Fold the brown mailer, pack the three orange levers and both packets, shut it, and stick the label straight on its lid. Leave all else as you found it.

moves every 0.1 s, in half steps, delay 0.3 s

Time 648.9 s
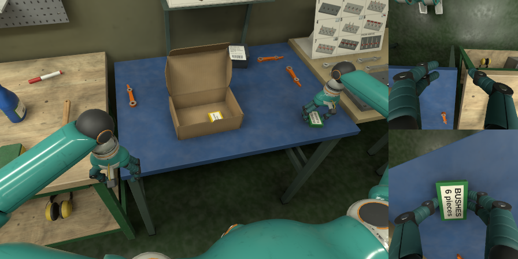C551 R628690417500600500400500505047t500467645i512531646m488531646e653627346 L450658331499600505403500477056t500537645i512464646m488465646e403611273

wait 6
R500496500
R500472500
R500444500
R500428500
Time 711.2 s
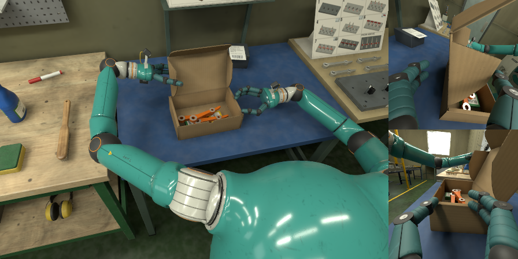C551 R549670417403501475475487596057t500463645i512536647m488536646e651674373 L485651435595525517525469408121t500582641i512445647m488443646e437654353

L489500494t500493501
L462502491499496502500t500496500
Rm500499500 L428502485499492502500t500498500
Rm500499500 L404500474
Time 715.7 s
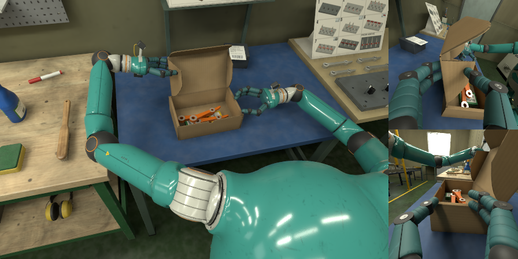C551 R549670417403501475475487596056t500463645i512536647m488537647e651674373 L482642431594526521526483405040t500529646i512472647m488472647e433653347

L507518458547512514500
L506520462542512514500i500502499
Rt500499501m500491499 L503514477525508509500
L500506493510504503500t500499500i500503499
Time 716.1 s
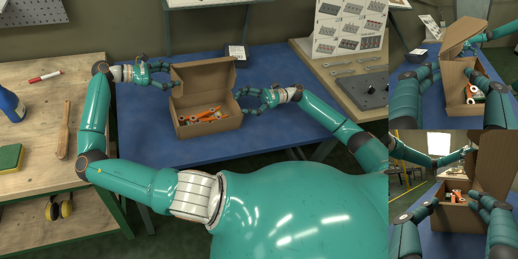C551 R549670417403501475475487596056t500464645i512536647m488537647e651674373 L484644422593526525522515403041t500529646i512471647m488472647e431657339

hold
Rt500499500 Li500504499
R502530501m500491499 L502504501502500501500
R502528501495500494500 L503512490514502505500i500504499
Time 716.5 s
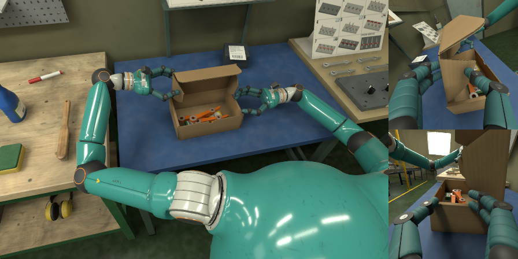C551 R549670417403501474474487596056t500463645i512536647m488537646e651674373 L485646416593528525514536408041t500530646i512470647m488472647e430661334

R502528501498500493500 L504520478528506509500i500504499
R502528501498502493500m500491499 L504524472536508512500i500504499
L504528472536508515500i500505499e500522467
L504530475535508517500
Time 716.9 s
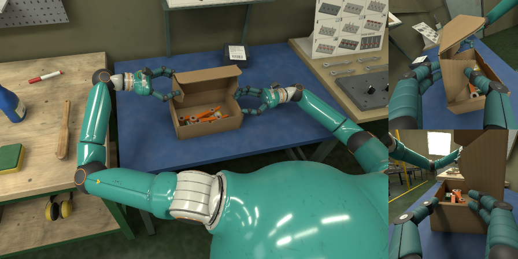C551 R549670417403501474474487596057t500463646i512536647m488537647e650674373 L486647414592528526512543411041t500529646i512471646m488472647e430664331

L501530478534512521500
L499526484529518528500
L496522489522524534500i500506500
Rm500491498 L495518491516526538500
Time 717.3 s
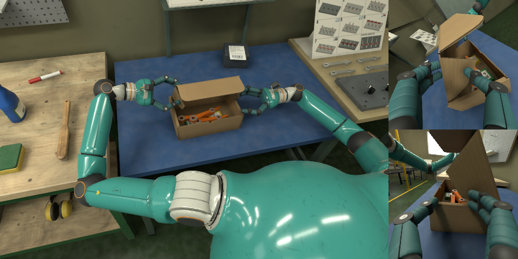C551 R549670417403501475475487596057t500462645i512536647m488536647e650674373 L487652409591531528502564423041t500529646i512471646m488472647e430668326

L495516494514526541500
L495514496513524543500i500506499
L495514496511522544500
L495514496513520545500
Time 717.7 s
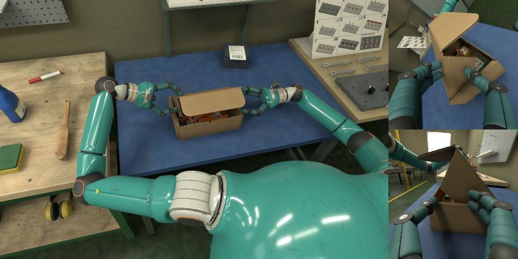C551 R549670417403501475475487596057t500462645i512536647m488536647e650674373 L486657405584550519470574439040t500529646i512471647m488472647e429662329

L495512496513518543500
L497508498508512526500
L500504500503504510500
hold
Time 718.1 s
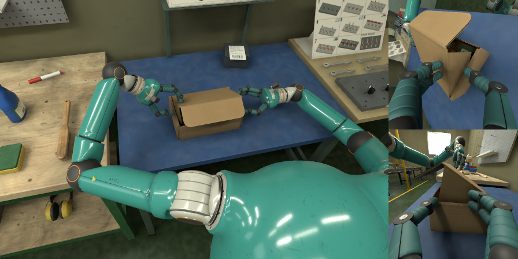C551 R549670417403501474475487596057t500462645i512536647m488536647e650674373 L485660404569571513442565451040t500529646i512472647m488472647e428654333

Li500504499
L500500503497502500500t500504500i500500499m500497500
L501490506486506505500t500512500i500490499m500488500
L498478509474508510500t500520500i500478499m500480500
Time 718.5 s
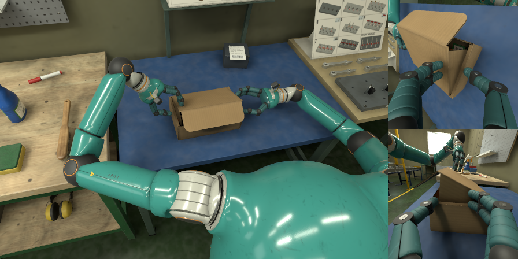C551 R549670417403501474475487596057t500462645i512536647m488536647e650674373 L484661403561579513432559457039t500529646i512473647m488472647e427650334

L497470513467510510500t500526500i500466499m500474500
L497470518465508506500i500467498m500480500e526456568
Rm500492498 L495472519465508503500i500473496e530460566
L494472521468508503500i500484496e534464564
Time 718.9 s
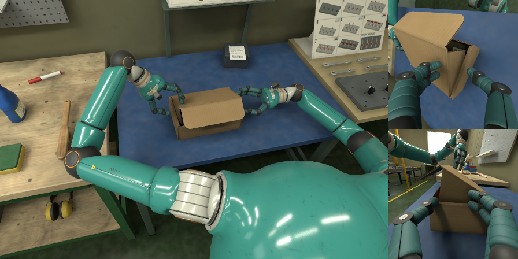C551 R549670417403501474475487596057t500462645i512536647m488536647e650674373 L484659404558581503429553454057t500538646i512465646m488463647e428646340

L495476519472510504500i500492498e533464553
L498480516476510505500t500501500i500507503e525448537
Rm500492499 L498484516479508504500i500512504e520436526
L496488515483506502500i500513504e519432522
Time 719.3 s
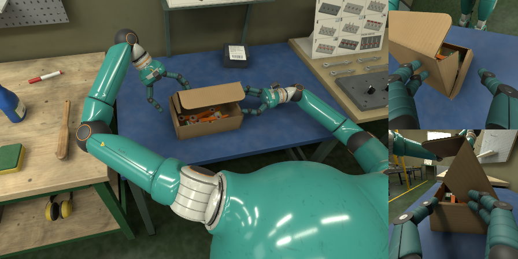C551 R549670417403501474474487596057t500462645i512536647m488536646e650674373 L483652406555580478424538447103t500558646i512431643m488443647e435637354

L497490513484506501500i500508502e519436515
L496492512486506502500e522436514
L496492512488506503500i500502500e525438517
Re502498494 L496492512489506504500e531442516
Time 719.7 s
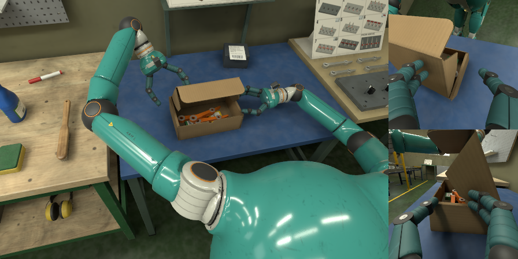C551 R549670417403501474474487596057t500462645i512536647m488536646e650674373 L482648409552577463420528446101t500559646i512438646m488443647e440625361

L497496510490506503500e535444517
L495496509492504504500e535446514
L495496506495502504500e525462509
Le509488502
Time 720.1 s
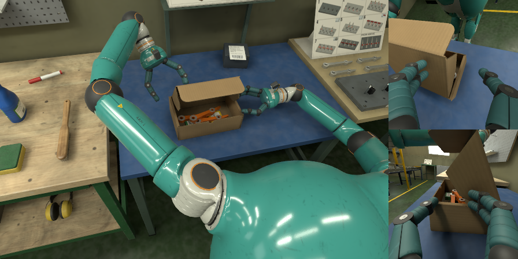C551 R549670417403501474475487596057t500462645i512536647m488536647e650673373 L481646411550573454418522448099t500559646i512442647m488443647e446612365

L499504502
hold
hold
Rt500500501
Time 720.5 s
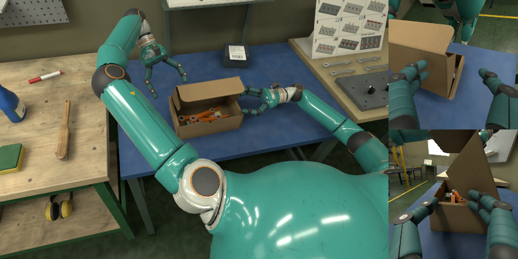C551 R549670417403501474475487596057t500462645i512536647m488536647e651674373 L481645411548572450416519449098t500558646i512443647m488443647e450604367

hold
L500504503
hold
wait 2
L507482485506478512500
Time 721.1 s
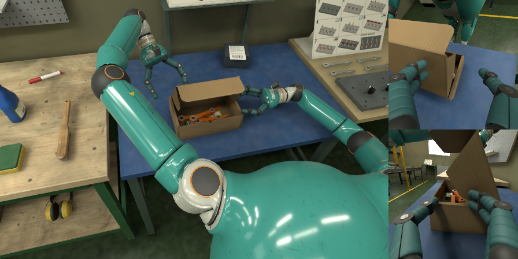C551 R549670417403501474474487596056t500463646i512536647m488537647e650674373 L481645411547572450416519448098t500558646i512443647m488443647e450604367

Rt500499500 L514460468512454524500
R501528498t500500499 L518448461515442529500
L521454463515442529500
L528458471515442529500
L535462474514442528500e480480444
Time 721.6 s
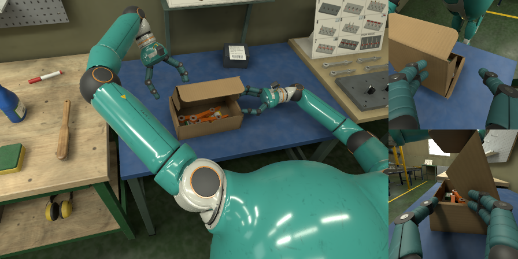C551 R549670418403501474474487596057t500462646i512536647m488536647e650674373 L482641408548578460424514436098t500558646i512443647m488443647e444600358

L545470481512442530500
L554478489512444530500
L561486496514444528500e514480508
Rm500491498 L567492501515444527500e525480529
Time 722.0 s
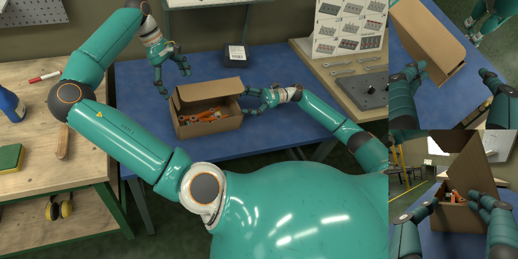C551 R549670417403501475475487596057t500463645i512536647m488537647e651674373 L489631401538592492459509409098t500558646i512443647m488443647e437594341

L578514507512446527500
L592536515512448524500
L599552523511452521500
L593560523510460520500
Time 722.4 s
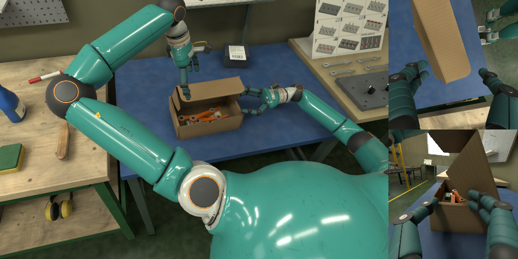C551 R549670417403501475475487596057t500463645i512536647m488537647e651674373 L503629401516598513497513401098t500558646i512443647m488443647e442589347

Rt500499501m500491499 L560558504506476512500e563478546
L527548481500492503500
Rm500491499 L508536466494498495500
L508534460489500494500
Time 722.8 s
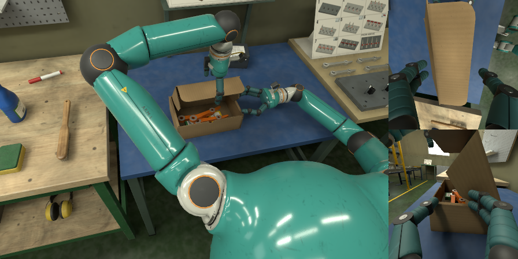C551 R549670417403501475475487596057t500463645i512536647m488537646e651674373 L522640404494598521525522406098t500558646i512443647m488443647e459582361

L509536462490500497500
L508536466
L506524479
Rt500499500 Lm500501500
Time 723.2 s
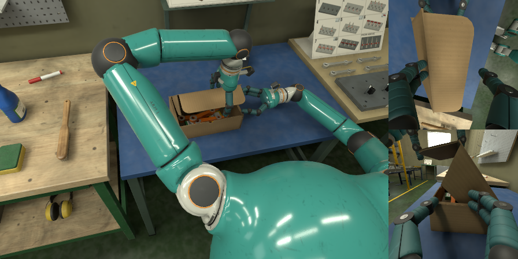C551 R549670417403501474474487596056t500463646i512536647m488537647e651674373 L525647398495598518527518405099t500558646i512442647m488442647e459583361

hold
hold
Li500502500
hold
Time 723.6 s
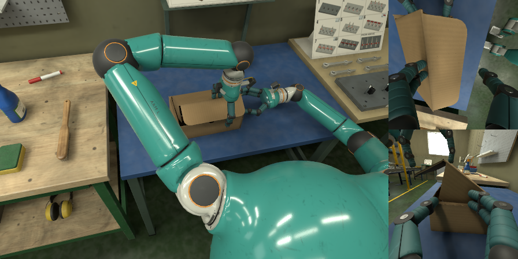C551 R549670417403501474475487596057t500463646i512536647m488536647e651674373 L526652393495599515527516405100t500558646i512442647m488442647e459584362

Lm500502500
L499500502
Rm500491498
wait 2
Rt500498500 Lt500484501
Lt500476501
Lt500476501
Lt500477499
Rm500491498 Lt500479498
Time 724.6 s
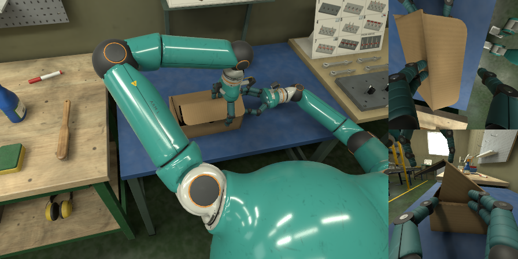C551 R549670417403501474475487596057t500462646i512536647m488536647e651674373 L526652393496599515527516405087t500547647i512442646m488443647e459584362

Lt500483498
Rt500499500 Lt500491499
hold
Lt500499500
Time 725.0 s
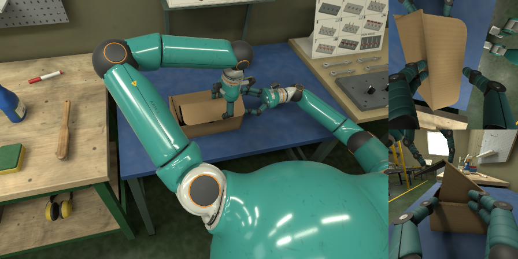C551 R549670417403501474475487596057t500462645i512536647m488536647e651674373 L526652393496599515527516405064t500524646i512442646m488443647e459584362

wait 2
L498510516502502501500
L496520532504504501500
L492526537509502502500
L493528532515500504500
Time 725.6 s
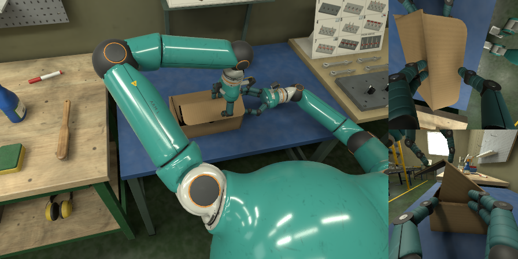C551 R549670417403501474475487596057t500462645i512536647m488536646e651674373 L526652393496599515527516405058t500518645i512442646m488443647e459584362

L494530531519500505500e504502505
L494530531522500504500t500498500e506500505
L493526525518500503500
L494524521512500504500t500496499
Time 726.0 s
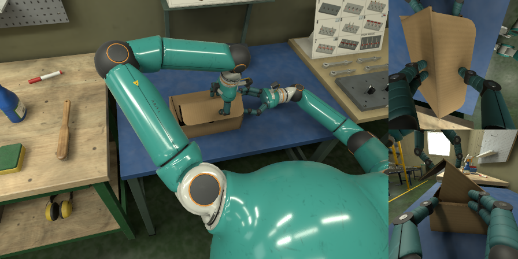C551 R549670417403501475475487596057t500463645i512536647m488537646e651674373 L524657400493597524525525406058t500518646i512443646m488443647e459586364

L497520513508500503500t500496499
L500512507t500496499m500501499
Rm500490499 L499506504501500498500
hold
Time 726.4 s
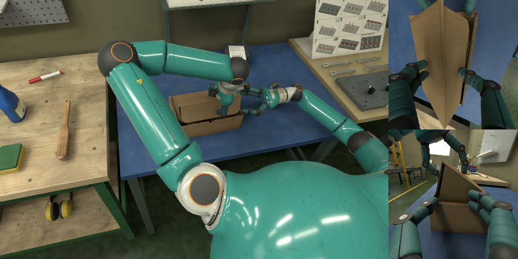C551 R549670417403501475475487596057t500463645i512536647m488537646e651674373 L523661404491594534524535409057t500518646i512443647m488443647e460586365

Lt500499500
R500502503500500500500 L500502503t500501500
Lt500502500
Lt500503501
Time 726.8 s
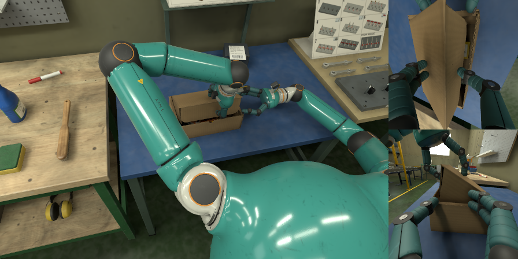C551 R549670417403501475475487596057t500463645i512536647m488537647e651674373 L523663404491593535524537410055t500516645i512443647m488445646e460587365

Rm500496499
Rm500497499
Rm500499500 Lt500499500
Rm500501500 Lt500497500
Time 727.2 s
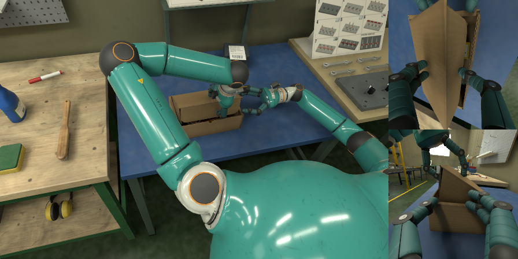C551 R549669418403500475475486596055t500461645i512536647m488531646e650674373 L523663404491593535524537410057t500518645i512443647m488444646e460587365

R498514499498500496500m500502500 L499504502t500495499
R500528497496500492500t500501500m500503500 L497508500502500501500t500494499
R500532497m500503501 L497512500500500500500t500494498
Rm500503501 L498514499497500500500
Rm500502501 L497512500t500498498
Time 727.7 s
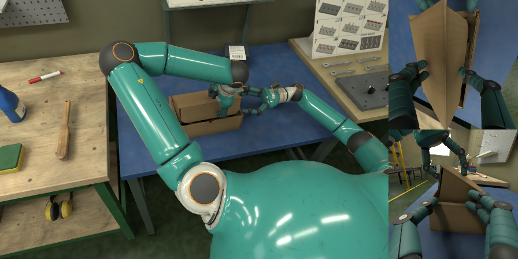C551 R549670418403501475475487596055t500462645i512536647m488531646e650674373 L523663404491593535524537410057t500518646i512443647m488444646e460587365

Rt500499501m500502501 Lt500500499
Rm500503501 Lt500502500m500501501
Lt500503501
Rt500498500m500503501
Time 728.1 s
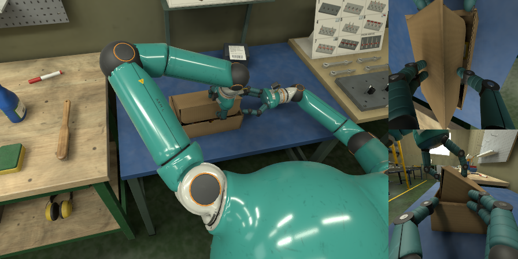C551 R549670417403501475475486596055t500463645i512536647m488534646e651674373 L523664403490593536524537410055t500515645i512442646m488443645e460587366

Rt500497500m500504501
hold
hold
R508518506t500497500m500505501 L499504494485500496500t500498500
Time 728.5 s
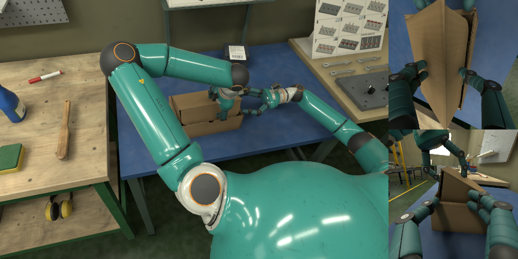C551 R549670417403501474474486596054t500464646i512536647m488534646e651674373 L523664403490593535524537410059t500520646i512443646m488443646e460587366

R518504509 L502502481472500494500t500499500i500501500
R532486514t500497500m500505501 L504502475466500492500t500501500i500499500m500499500
R542466514500500497500m500504500 L508504473466500492500t500504500i500498500m500498500
R543450510503500500500t500501500m500499500e529466505 L509508472470500492500t500505500i500497500m500497500
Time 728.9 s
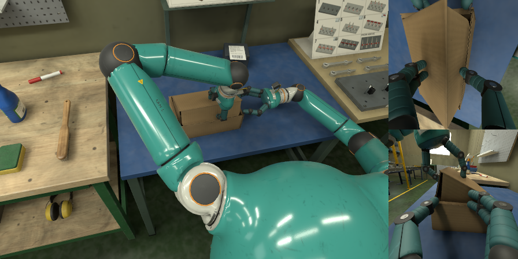C551 R551670417403502474474487596057t500462646i512536647m488536647e652673373 L524664401493596527524528407060t500519646i512441646m488442646e459588366

R540454508503500500500 L506514472472500494500t500509500i500496501m500496501
R525472504 L505522481478500496500t500524499i500488500m500492501
Rm500498500 L503528490485500496500t500533499i500491501m500489501
L501520496492500497500i500491501m500491501
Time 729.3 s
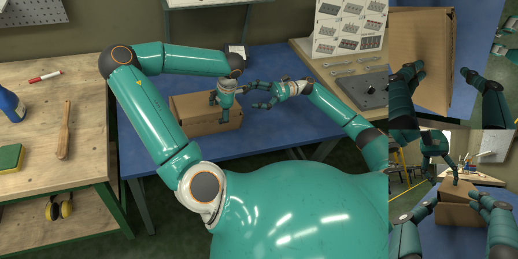C551 R558662420403504475475487596059t500461646i512536647m488539647e656669373 L525665396498600508525508404069t500523646i512437646m488438646e459590366

L501504498i500493500m500490499
L501480496i500495499e500488493
L502460491t500501500i500499499m500498499e501478486
R500500500 L503450490i500503500m500506501
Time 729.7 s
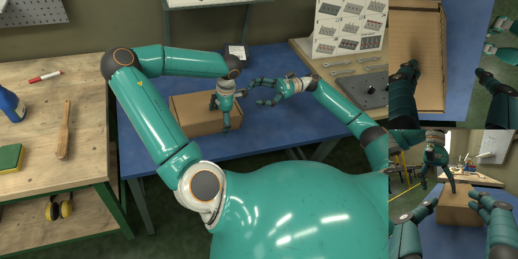C551 R560660420403504475474487596058t500462646i512536647m488537647e658667373 L526669393500600499525499403112t500554646i512425647m488426647e459593368

L503452490i500505500m500509501
L502470494i500507500m500509500
Li500508500m500508500
L500500500i500508500m500507500
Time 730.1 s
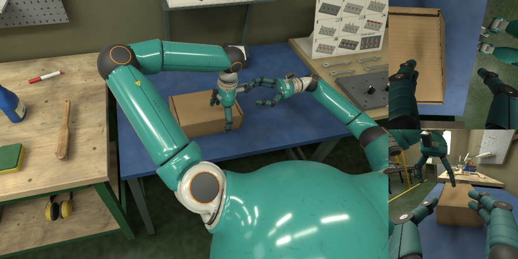C551 R560660420403504475474487596057t500462646i512536647m488537647e658667373 L526659391501600499525498403113t500556645i512425646m488427647e458588365

Li500507500m500506500
Li500507500m500506500
Li500507500m500507500
Li500507500m500506500
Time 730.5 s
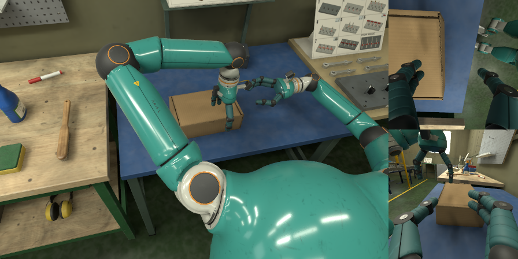C551 R560660420403504475474487596057t500462646i512536647m488537647e658667373 L526658391501600498525498403104t500556645i512435647m488436647e458588365

L500500497i500506500
hold
Li500502500
hold
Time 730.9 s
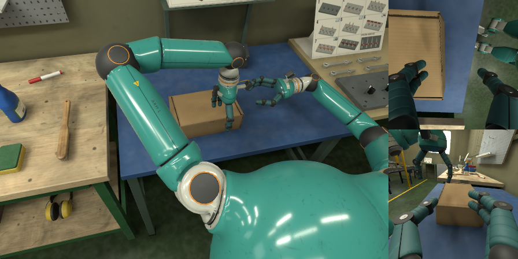C551 R560660420403504475474487596057t500462646i512536647m488537647e658667373 L526658391501600498525498403096t500556645i512443647m488443647e458588365

hold
R478486529517516488500t500509500i500491500m500491500 L480502500500524500500t500494500i500509500m500508500
R456472557535532477500t500512500i500488500m500487500 L461500498500550503500t500489500i500512500m500511500
R451478571542538472500t500512499i500487499m500487499 L451500495500560503500i500512500m500511500
R460496575542540472500t500509499 L451500495502562501500t500492500i500512500m500511500e462512471
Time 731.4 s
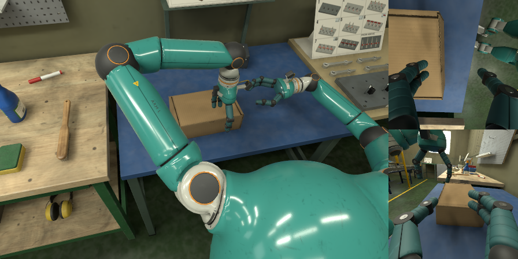C551 R559659423403508479478483596055t500463646i512535647m488536647e658665374 L525658391500600498519498402093t500555645i512446647m488445647e457589364

R472500579544540473500t500508498i500494498m500493498 L452500496502562501500i500512500m500512500
R479496580544540473500t500503500i500497500m500496500 L454500497500562503500t500496500i500512500m500512500
R488502581542540472500t500502500i500499500m500498500e497426520 L454502497500562503500t500494500i500512500m500512500
R496508580541540473500t500510497i500492498m500492498e495420519 L454500497502560501500t500491500i500512500m500512500
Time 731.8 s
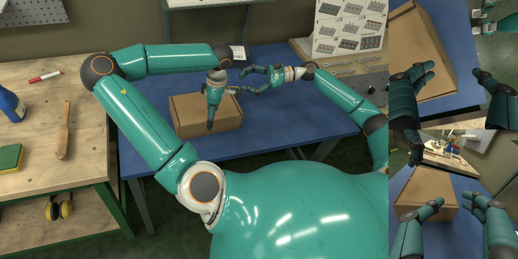C551 R551657437404527508496460591031t500475645i512523646m488524647e657657378 L516658390499600500479500402070t500545646i512459647m488457647e451591360

R504516566537536478500t500502500i500498500m500498500e493430515 L461498498502552501500t500488500i500512500m500512500
R508520552532528482500t500506499i500495499m500495499 L468500498499544502500t500488500i500512500m500513500
R507522546529524482500t500496502i500502501m500502501 L473500499499540502500t500488500i500512500m500513500
R511522549530528480500i500501501e473564502 L471500498502544501500t500488500i500511500m500513500
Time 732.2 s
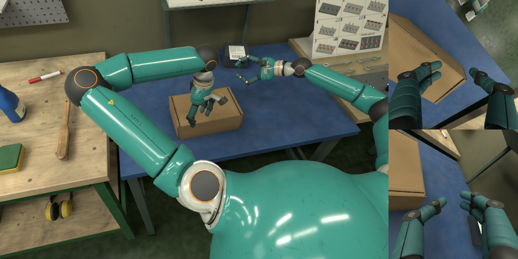C551 R549659455418537543509433574019t500482644i512519645m488518646e656642383 L506658389499600502439501421049t500538646i512473647m488471647e443595353

R517518553533532477500e466588499 L465498496502548501500t500488500i500505500m500506500
R526512555537538475500e461582495 L461500495500554503500t500488500i500505500m500505500
R530504553542540474500e458568496 L460500497500558503500t500497499i500504499m500504499
R531500544544540473500 L458500498502562501500t500490496i500511497m500511496
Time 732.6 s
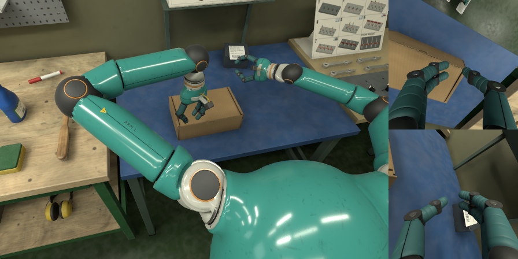C551 R551663465433535565511417555021t500480645i512519646m488518646e652643384 L500658389499600503417501444021t500524646i512486647m488485647e439597348

R533504536544540473500 L457500497502562501500t500498499i500501499m500502499
R526500522534532478500 L467498497502548501500t500489497i500506498m500507498
R513502510519518489500 L486500499499524502500t500502502i500496502m500495502
R505500504 L497500500499506502500t500499500i500501500m500501500
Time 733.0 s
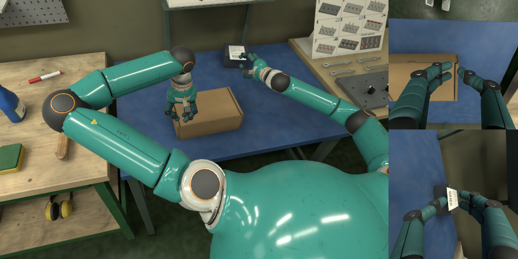C551 R558664477464520591503403522022t500479645i512519646m488519646e642661383 L490658388500600505400500490002t500513643i512493645m488493645e432601338

Lt500503502i500496501m500495501
Li500497501m500497501
R496516515506500499500
R490546543517500501500
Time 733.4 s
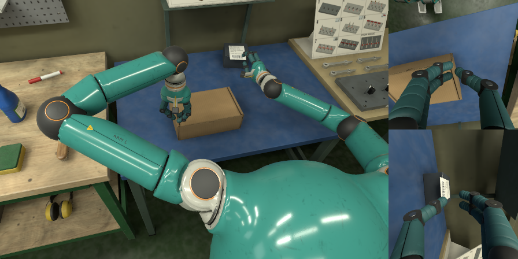C551 R560664478472513595500401514022t500479645i512519646m488519646e639664382 L488658388500600505400500501003t500512644i512492646m488492646e432602336

R486560555520500500500
R485548549516500499500e442526496
R488524539511500499500
R490510530
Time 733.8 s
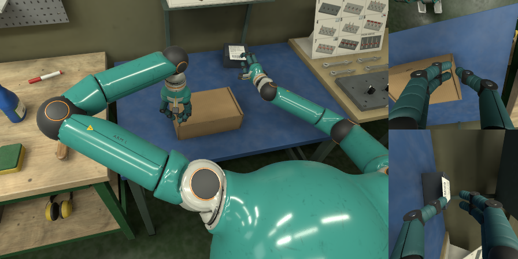C551 R559670484472506596500400507022t500479645i512519646m488519646e635667381 L488658388500600505400500500006t500512645i512489647m488489647e432602336

R492502527
R493500525
R495500519
hold
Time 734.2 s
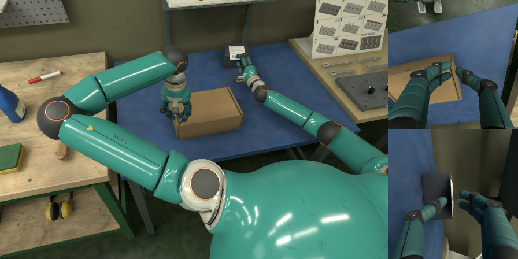C551 R556674492472500596499400500022t500479645i512519646m488519646e625670381 L488658388500600505400500500006t500512645i512489647m488489647e432602337

R499500502
hold
hold
hold
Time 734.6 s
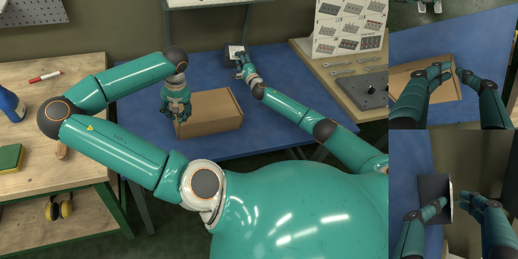C551 R555674495472500596499400500022t500479645i512519646m488519646e620669382 L488658388500600505400500500006t500512645i512489647m488489647e432602337

Rt500504500i500496500m500497500
Rm500496500
Rt500505500i500496500
Rt500505500i500495500m500496500
Rt500504500m500496500
Rt500504500i500495500m500496500
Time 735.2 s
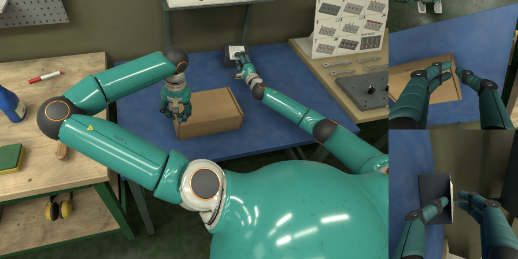C551 R555674495472500596499400500017t500483645i512516646m488516646e620669382 L488658388500600505400500500006t500512645i512489647m488489647e432602337

Rt500505500i500495500m500496500
Ri500495500m500496500
Rt500504500i500495500m500496500
Rt500505500i500495500m500496500
